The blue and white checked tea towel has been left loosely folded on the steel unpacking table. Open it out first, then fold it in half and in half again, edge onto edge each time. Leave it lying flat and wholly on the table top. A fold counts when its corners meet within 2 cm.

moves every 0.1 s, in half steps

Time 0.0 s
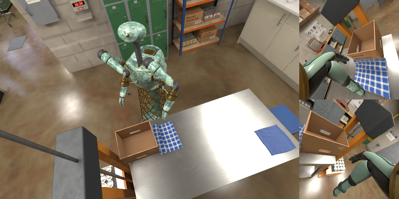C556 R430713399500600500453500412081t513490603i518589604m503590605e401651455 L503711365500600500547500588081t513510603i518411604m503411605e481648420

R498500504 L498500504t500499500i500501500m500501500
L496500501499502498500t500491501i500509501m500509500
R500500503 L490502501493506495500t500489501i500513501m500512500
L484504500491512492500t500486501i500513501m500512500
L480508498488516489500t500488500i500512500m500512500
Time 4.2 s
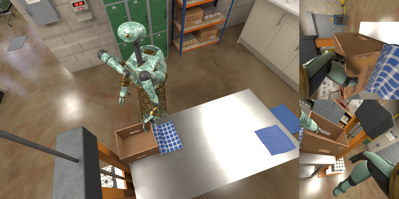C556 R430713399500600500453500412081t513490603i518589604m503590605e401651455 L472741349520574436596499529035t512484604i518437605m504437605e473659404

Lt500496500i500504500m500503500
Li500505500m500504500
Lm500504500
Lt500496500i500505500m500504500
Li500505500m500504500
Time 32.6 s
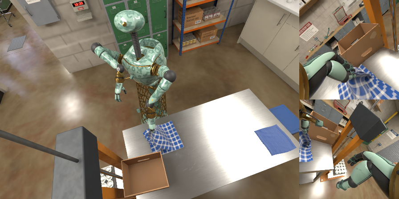C556 R427700395509599495452500412060t513503605i518575606m503577605e396637455 L474726342484598494478503598000t512471604i518461605m503459605e510649391

R475514479490502485500t500504500i500498500m500498500 L505410512489512530500
R474514478489502483500t500515500i500491500m500494500 L502408512489512530500
R475514479489502483500t500505500i500497500m500498500 L501412510487512529500
R480512485491500486500t500498500i500502500 L499434508491510523500e561522530
R488508492494500492500m500501500 L496456508493508516500e573576497
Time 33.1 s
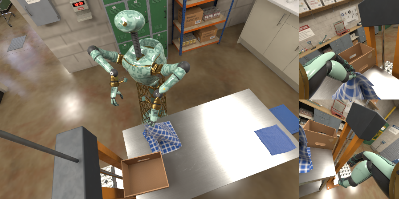C556 R422703389523596486451499413050t513509605i518572606m503573605e387642455 L474704344458590487488509599000t513471604i518461605m503459605e531648404

R492506494495500494500 L499466506493506514500e568598485
R494506492495502494500 L507466502495504512500t502479492e545578491
R492506494495502494500 L504460505494506515500e529560497
R486510493494500490500 L499444511491508520500e523560499
R485512492491500486500 L499430514487510529500e521564503
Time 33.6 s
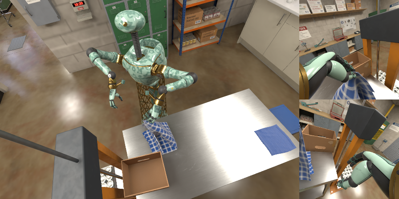C556 R420705386531593481451499413054t513506605i518573606m503573605e383645455 L474691345443580484492514599000t513471604i518461605m503459605e544670403

R487514490491502486500 L500428513486512533500e516556507
R488514489491502486500 L501428510484514531500e511542504
R490514488491500486500 L502428509484514531500
R490514488491500486500 L502428509487512531500
R490514488491502486500 L499428508486512533500
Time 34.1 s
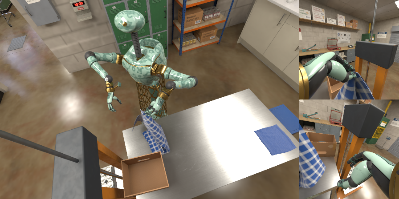C556 R417709381542587474450499413054t513506605i518573606m503573605e377651454 L474670347419557484498525597000t513471605i518461604m503460605e547681404

R489514491491502486500 L498428510484512531500
R491514492491502486500 L499428511482512528500
R492514494493502488500 L497428513476510525500t502478491
R495514497493500488500 L495428512474508522500
R499514498491500486500 L495428512470506517500
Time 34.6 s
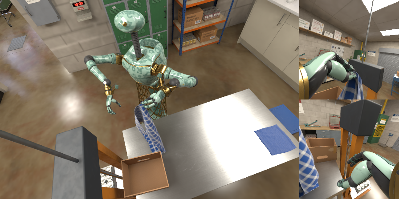C556 R415713378553579467449499414054t513506605i518573606m503573605e372660454 L473649348407533483500545589000t513472605i518461604m503460605e548681405

R500514497491502486500 L495430512467504517500
R499514498491502486500 L495430512466504515500e495484491
R500514500491500486500 L495430512465502514500
R500514500491500486500 L493428514465502514500
R499514498491502486500 L492428515466504515500
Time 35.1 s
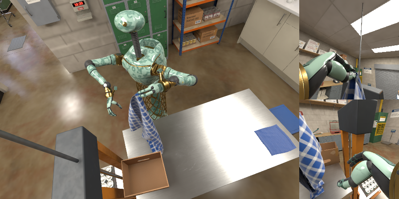C556 R416716376562568461448498415054t513506605i518573606m503573605e368670455 L472629350403513479494571571000t512472605i518461604m503460604e546676403

R499514498491502486500 L493428514466504515500
R503516500493500485500 L495426512467500517500
R504516502492500484500 L495420512469500518500
R503514503489502483500 L490416513471500519500e476448494
R501514504489502483500 L492408512474496522500e473438502
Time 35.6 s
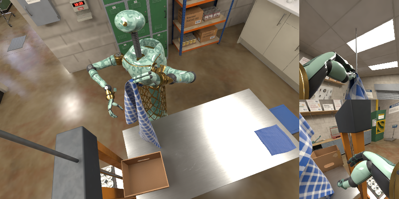C556 R417720375570555455447499415054t513506605i518573606m503573605e365682457 L470606353403491479482586547000t512472605i518461604m503460605e541665401

R505516506489502481500 L497400513475492523500
R506516508489502481500 L499402514478492524500
R506512508489500483500 L499412514480494522500e456462485
R506512508490500485500 L499426511483496520500e456472482
R505510506493502488500 L498442507487496516500e460474486
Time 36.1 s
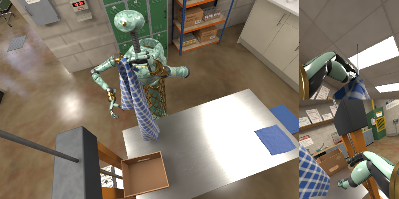C556 R419723376577538449446499416054t513506605i518573606m503573605e365696460 L470582355408469477463588529000t512472605i518461604m503460605e531653399

R504508505494502490500 L496452508490496513500
R503506503496500493500 L498464507493498511500
R501502504498500494500 L498478507495500507500
L498490507
hold
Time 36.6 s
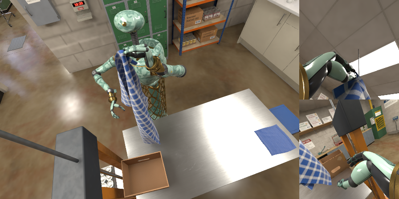C556 R419724376579533448445500416054t513506605i518573606m503573605e366701462 L469574355410462478457587525000t512472605i518461604m503460605e526649399

hold
hold
hold
hold
R498500507 L496500508
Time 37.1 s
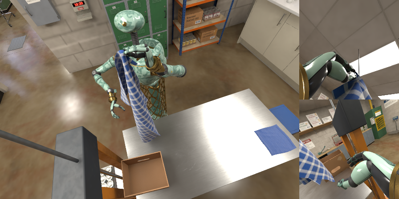C556 R420724376579533448445500416054t513506605i518573606m503573605e366701462 L470574355410462478457587525000t512472605i518461604m503460605e526649399

hold
hold
hold
hold
hold
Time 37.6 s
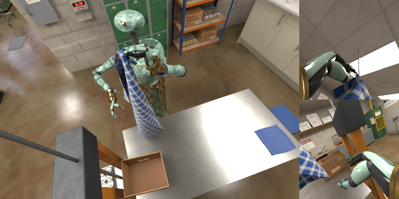C556 R419724377579533448445500416054t513506605i518573606m503573605e365701462 L469574355410462478457587525000t512472605i518461604m503460605e526649399

hold
hold
hold
hold
hold
